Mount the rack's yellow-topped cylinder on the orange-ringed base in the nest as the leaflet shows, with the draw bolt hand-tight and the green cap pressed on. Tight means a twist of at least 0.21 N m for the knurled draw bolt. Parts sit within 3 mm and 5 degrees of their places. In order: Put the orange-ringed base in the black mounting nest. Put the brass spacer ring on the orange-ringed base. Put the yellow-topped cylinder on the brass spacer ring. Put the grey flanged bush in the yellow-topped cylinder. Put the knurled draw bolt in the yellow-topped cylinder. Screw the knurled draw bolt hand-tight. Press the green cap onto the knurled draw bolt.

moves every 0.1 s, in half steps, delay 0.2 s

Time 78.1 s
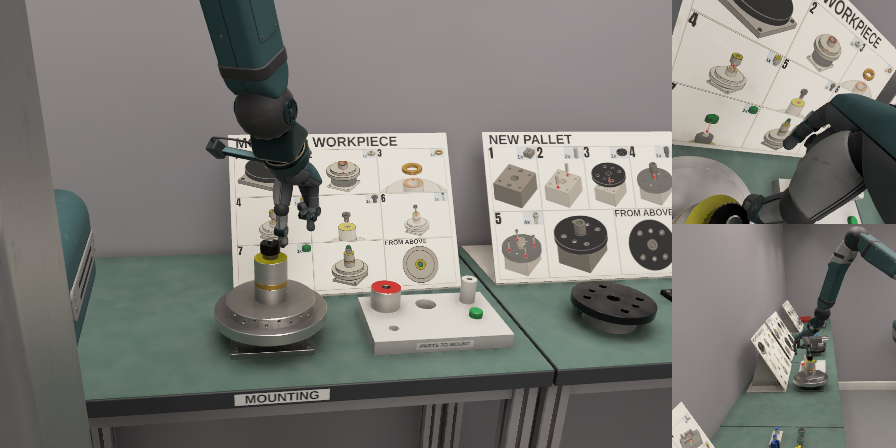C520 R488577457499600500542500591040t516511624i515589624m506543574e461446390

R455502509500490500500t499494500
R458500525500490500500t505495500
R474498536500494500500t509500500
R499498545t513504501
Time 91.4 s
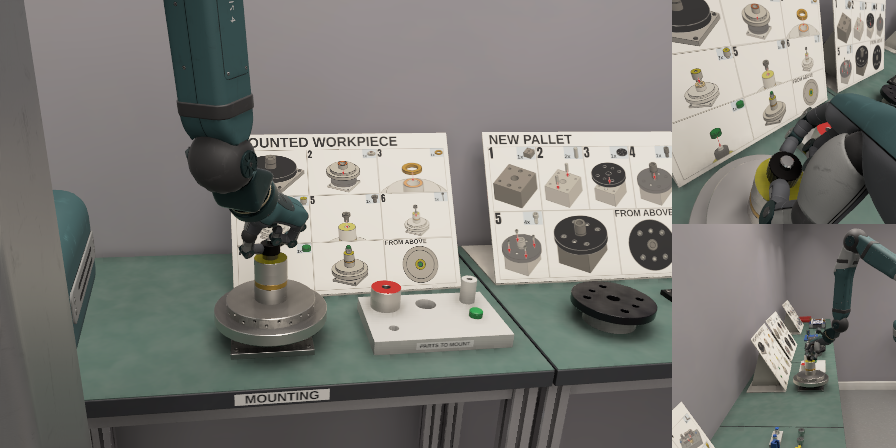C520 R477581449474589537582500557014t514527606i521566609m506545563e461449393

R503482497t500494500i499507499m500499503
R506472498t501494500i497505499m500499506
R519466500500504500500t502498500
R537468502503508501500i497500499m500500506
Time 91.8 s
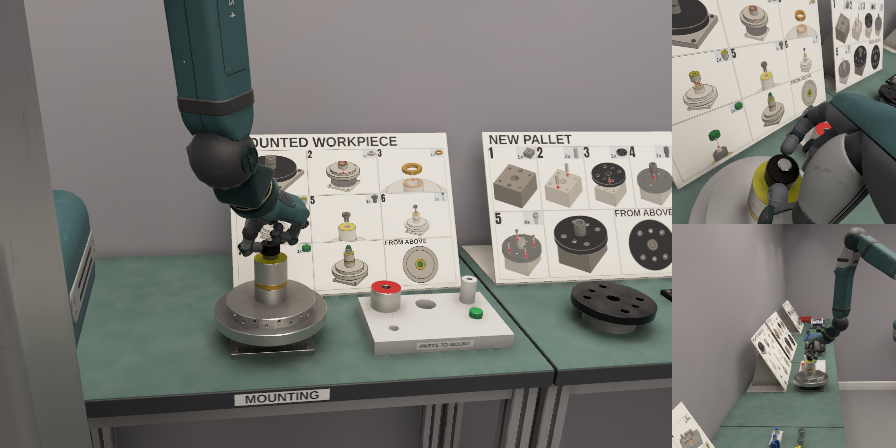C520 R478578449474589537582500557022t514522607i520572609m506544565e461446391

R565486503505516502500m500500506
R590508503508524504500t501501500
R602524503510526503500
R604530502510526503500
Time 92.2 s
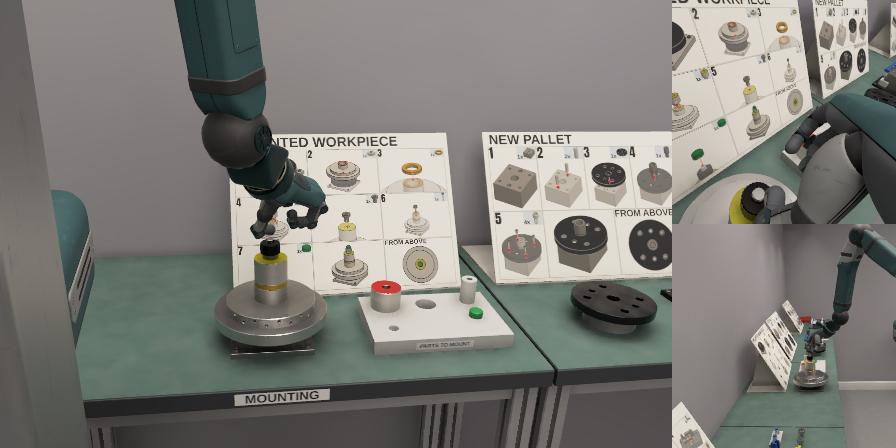C520 R488574449477588542587500549023t516521607i517573608m506544572e466446388

R604532500511526502500
R604532500511524502500
R604536500511524502500
R603538498511524502500
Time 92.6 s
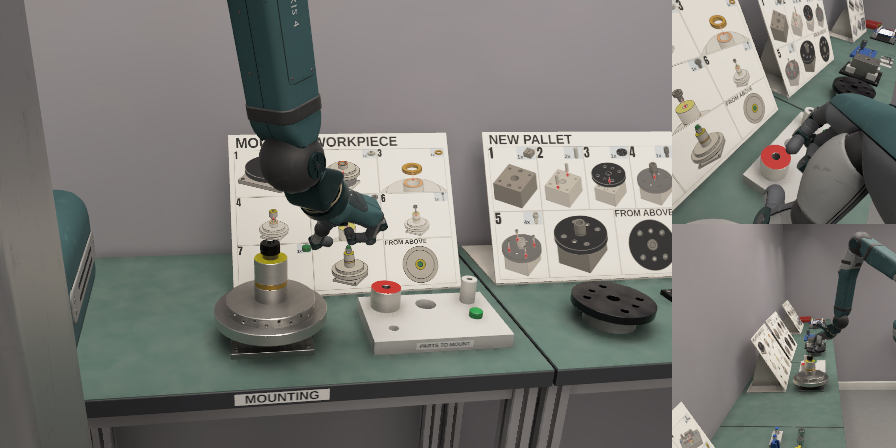C520 R510580451484584552595499531022t516521607i517573608m506544574e477456389

R603538498511522501500
R601540497513520500500
R600542495513520500500
R600544495511520501500
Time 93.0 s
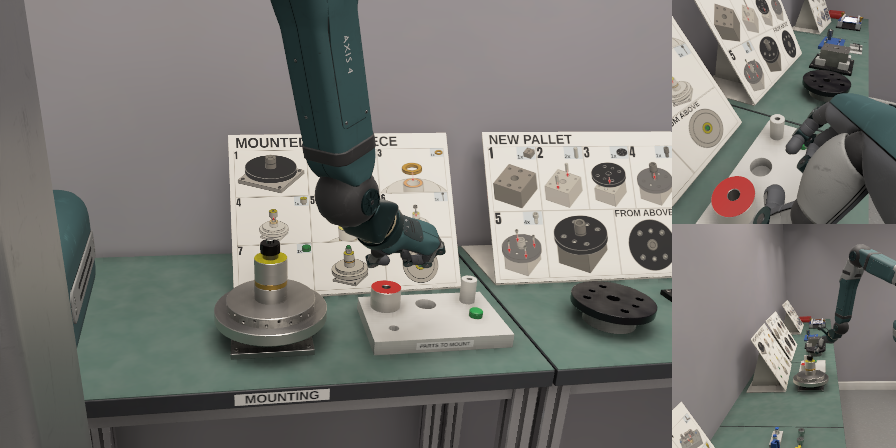C520 R532588452492579561599500514022t516521607i517573608m506544574e488469389

R591542494511518501500
R580540492511516501500
R559536488506512500500
R540530486504508499500
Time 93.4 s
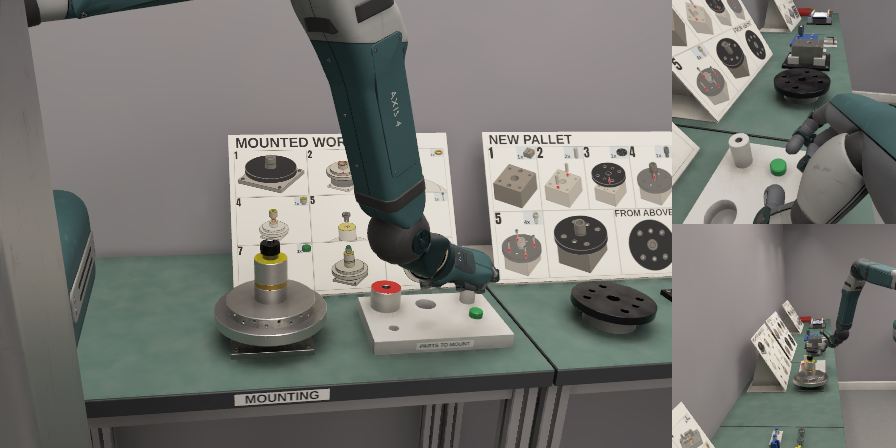C520 R553597452500573568600500500022t516521607i517573608m506544574e496483387

R520518491
hold
hold
R501500497
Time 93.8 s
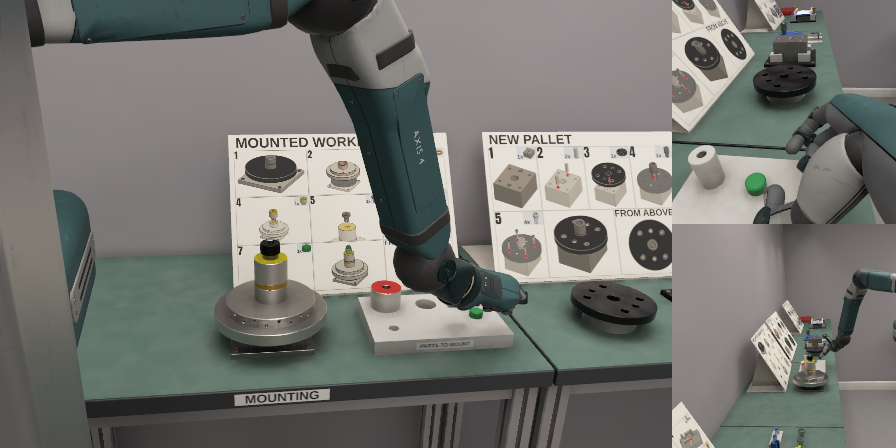C520 R560602451503571570600500496022t516521607i517573608m506544574e498489386

hold
hold
R499510511500498500500
R500522523
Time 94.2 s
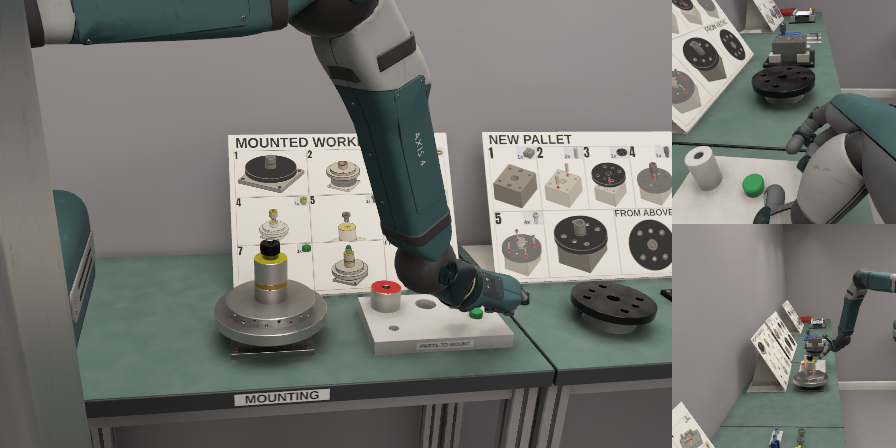C520 R560602451503571570600500496022t516521607i517573608m506544574e498489386

R502528529500496500500
R501528527
R500524523500498500500
R500518517500498500500
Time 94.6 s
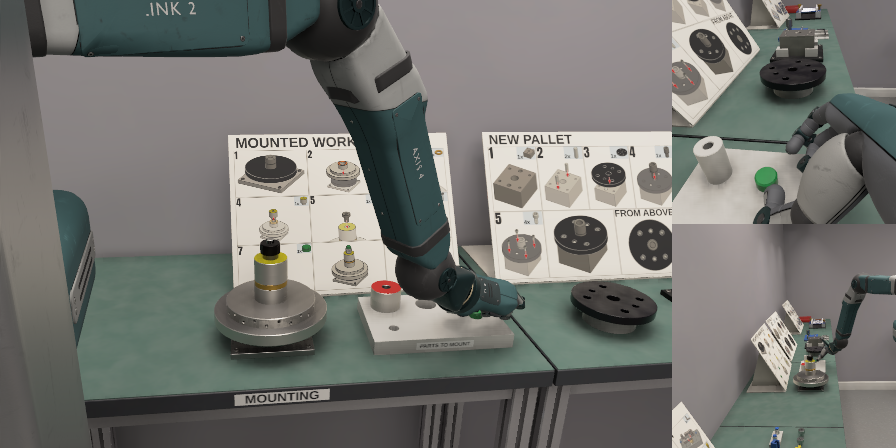C520 R560608457501572570600500498022t516521607i517573608m506544574e497496388

R501510510
hold
hold
hold
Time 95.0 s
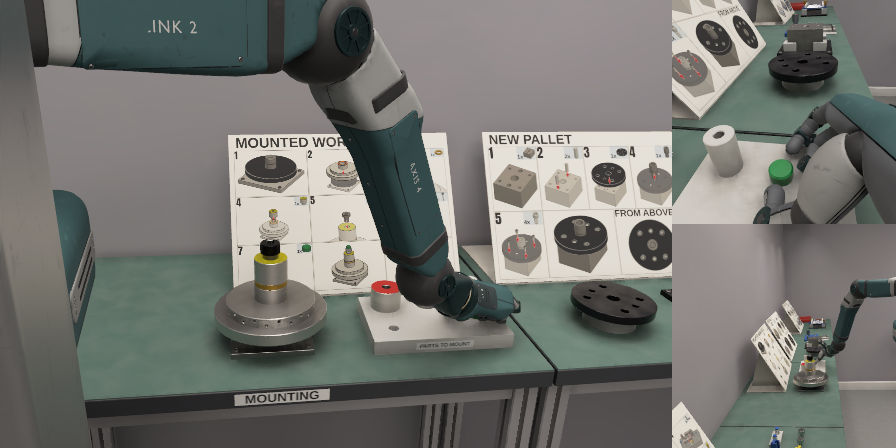C520 R560610459501572570600500499022t516521607i517573608m506544574e497500389

Rt501505500i500495500
hold
Ri500495500
Ri501495500
Rt500501500i500495500
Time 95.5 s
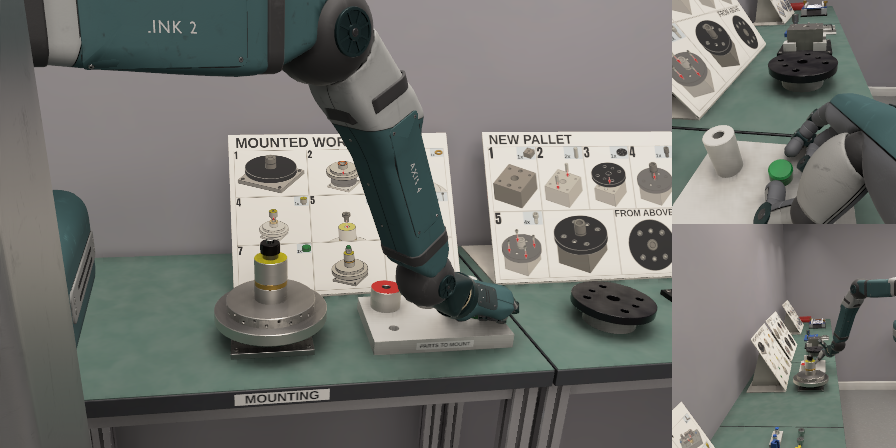C520 R560610459501572570600500499015t517526607i517568608m506544574e497500389

Rt500497500i501495500
Ri501495500
Ri501495500
Ri501495500
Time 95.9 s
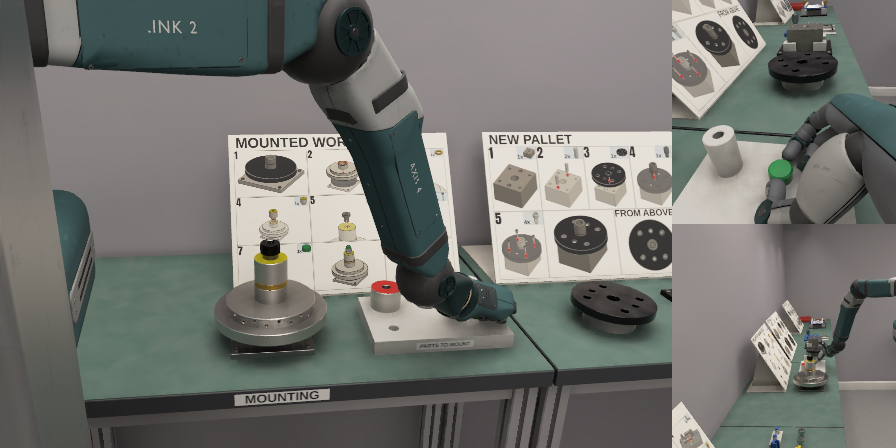C520 R560610459501572570600500499014t517524607i518562608m506544574e497500389

Ri500495500
Ri500495500
Ri500495500
Rt500501500i500499500
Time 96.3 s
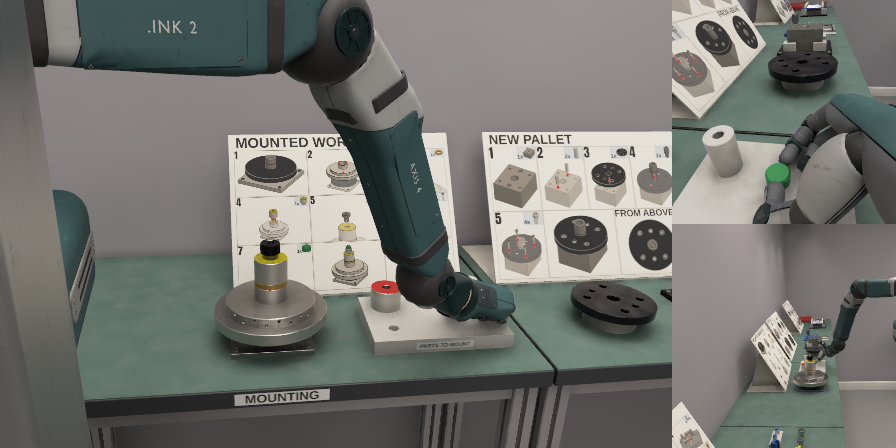C520 R560610459501572570600500499012t517523607i518556608m506544574e497500389

Rt500510497i501494496m500500499
Rt501518493i503487490m500500497
Rt502523490i504481486
R500500500i505479484m500500497
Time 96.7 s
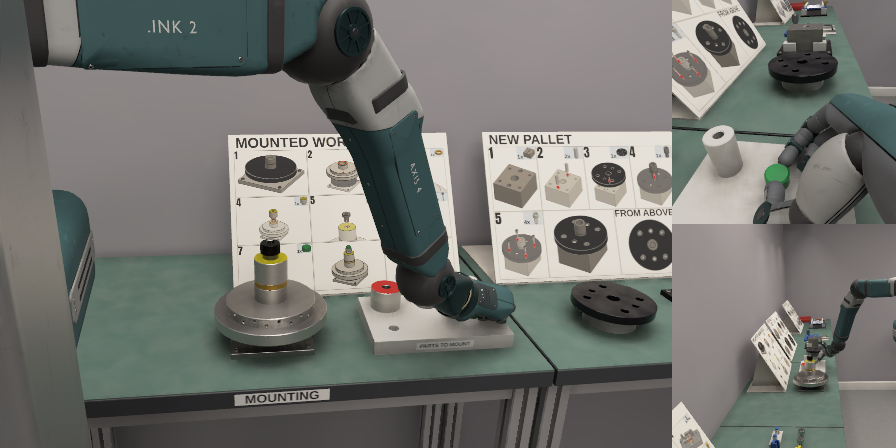C520 R560610459501572570600500499010t517526608i518558609m506544573e497500389

R500500500t502522487i505476483m500500497
R500496500m500500497
R500492500m500500497
R494482500
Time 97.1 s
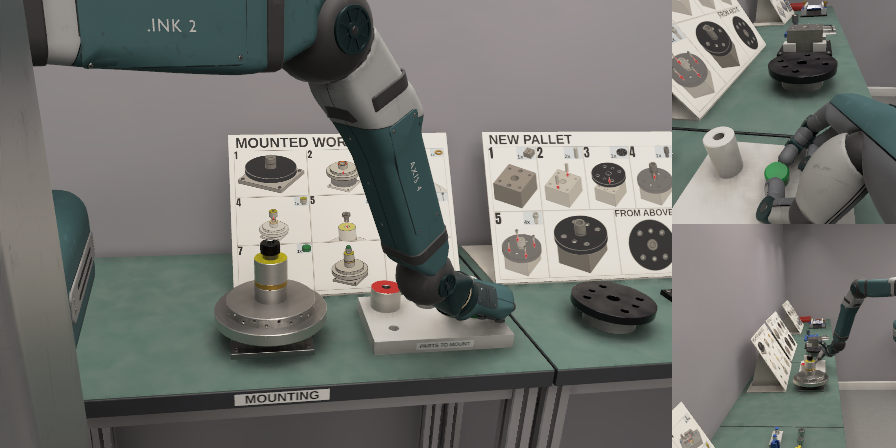C520 R560610458501572570600500499008t517528609i518559610m506544569e497499389

R480468498500498500500m500500497
R458456495500496500500
R432450494500492500500
R415446493500490500500m500501497
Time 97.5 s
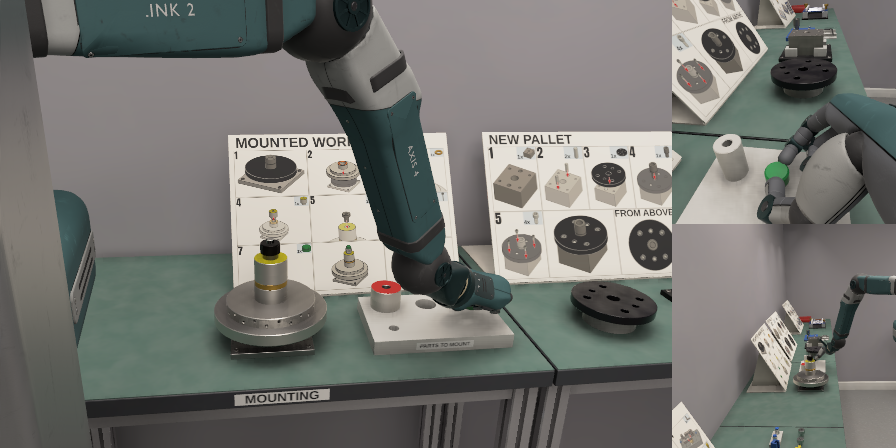C520 R554602457499571570600500501008t517528609i518559610m506544565e496491389

R406446492500490500500
R401448494500488500500
R399450495500488500500
R396454494499486503500
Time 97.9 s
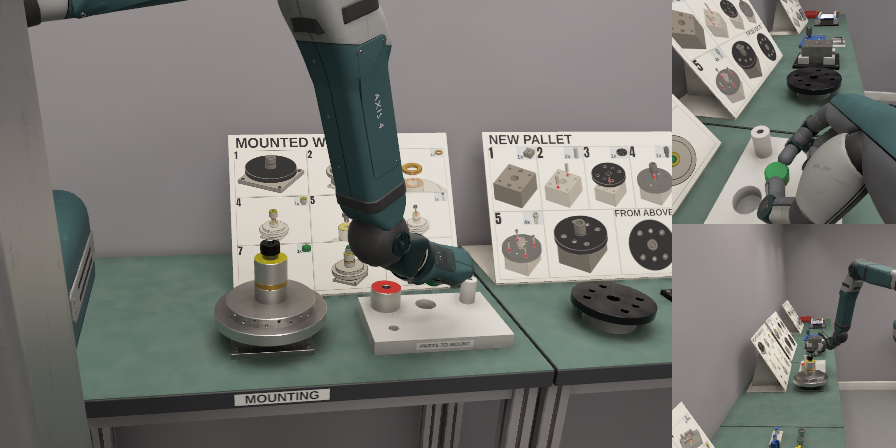C520 R534590455494572570600499509008t517528609i518559610m506545563e489474391

R396456494499486503500
R394456494500486500500
R394458494500484500500
R392460495500484500500
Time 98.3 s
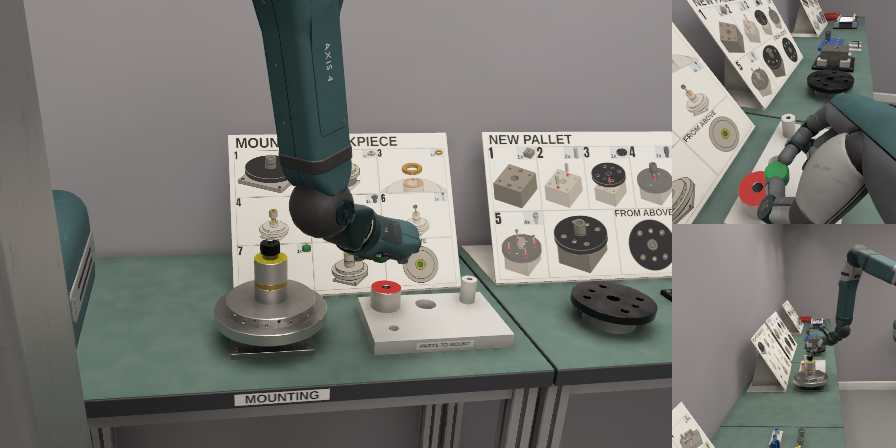C520 R512580452487572568598500519008t517528609i518559610m506545563e479461391

R392462495500482500500
R395468496500482500500
R399476495501482502500
R414486496501484502500
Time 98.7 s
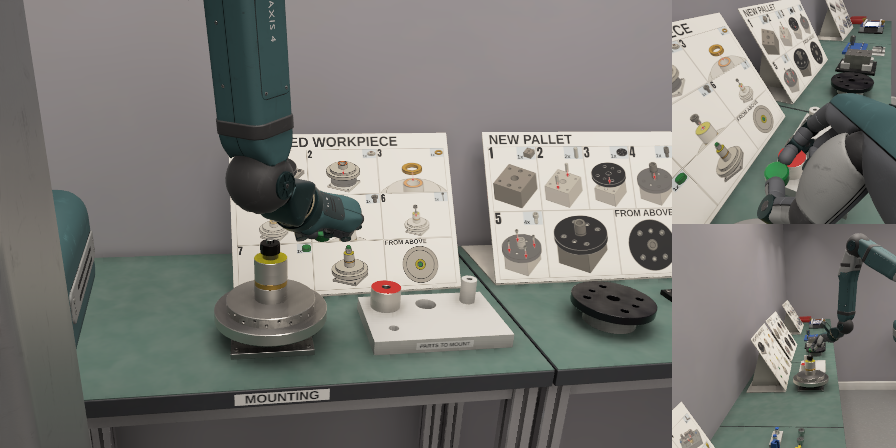C520 R493573450480572567596499529008t517528609i518559610m506545563e468451391

R436500499500488500500
R460508499500492500500
R482504502
R492502503
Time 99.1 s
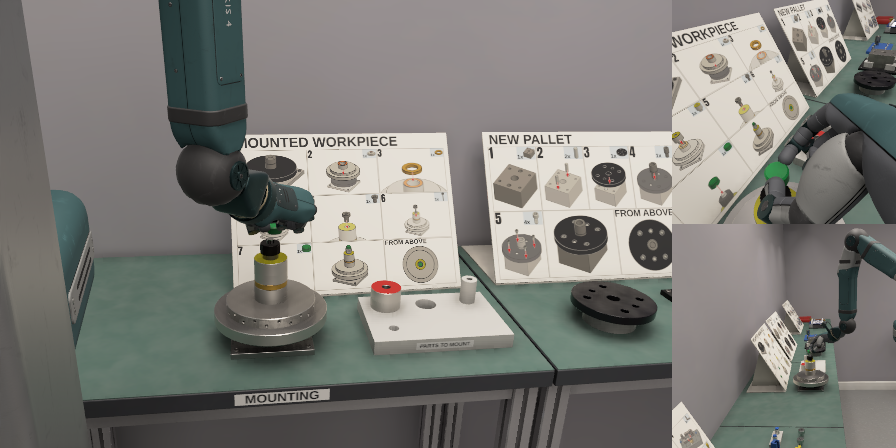C520 R478573449474572565592500538008t517528609i518559610m506545563e462450393

hold
hold
hold
R503506497499502503500
R507512495
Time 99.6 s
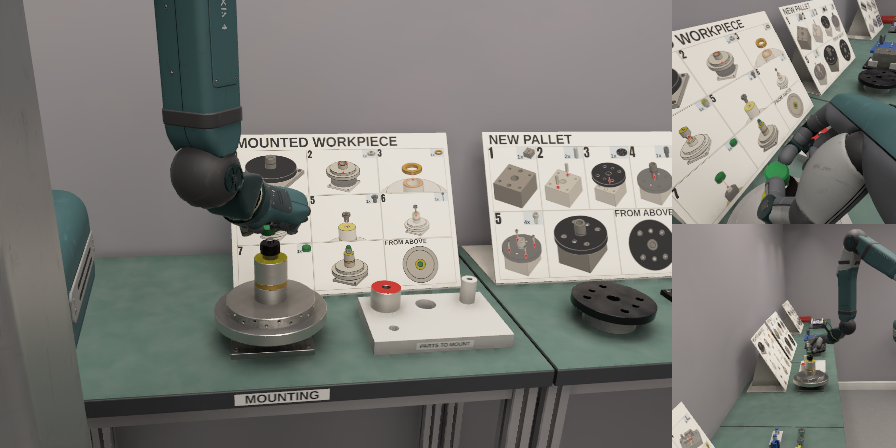C520 R478573449473572565592500538008t517528609i518559610m506545563e462450393

R506516498
R502516499
R500510500
hold
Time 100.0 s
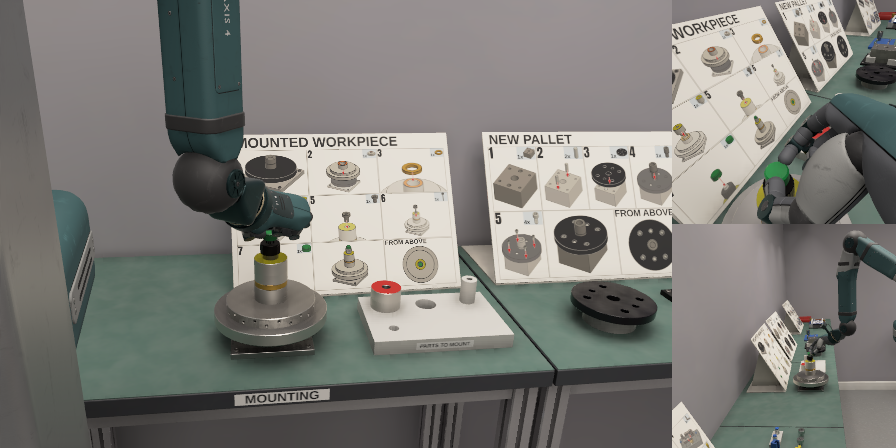C520 R479575448474572564593501537009t518528609i518559610m506545563e463452394

R502502499500500500500
hold
hold
R501508502
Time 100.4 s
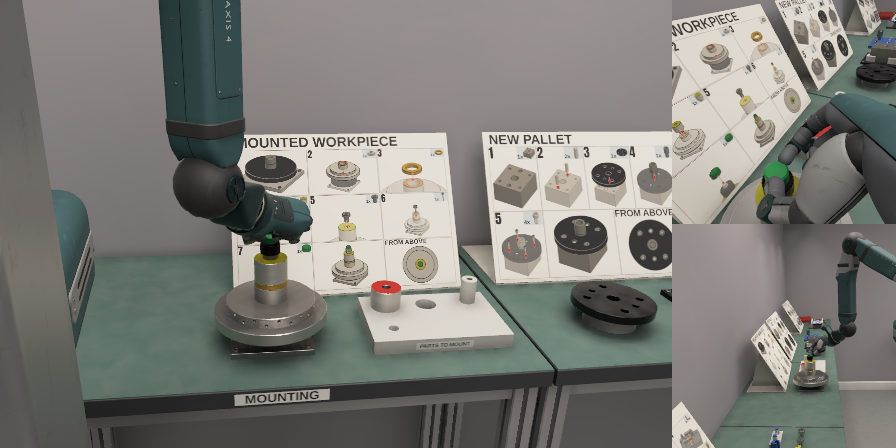C520 R479576449474572565593501537009t518528609i518559610m506545563e463453395

R501512502
R501514502
R501516502
R501518502
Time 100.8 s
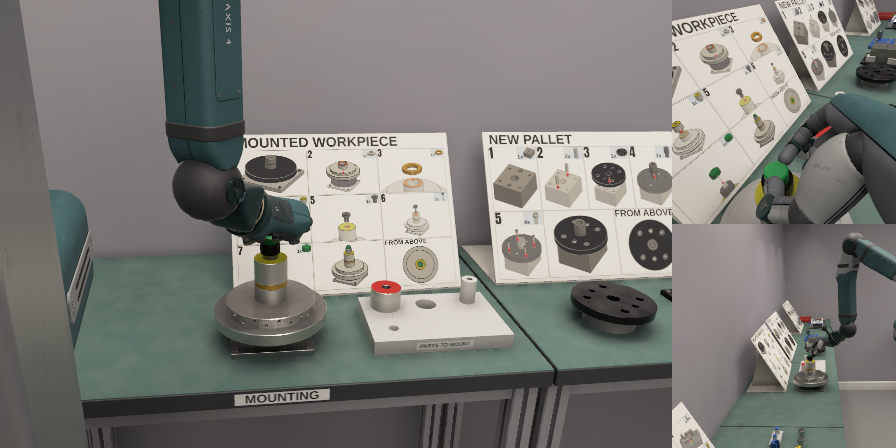C520 R479576448474571565593500537009t518528609i518559610m506545563e464453395

R501520502
hold
hold
R501514502
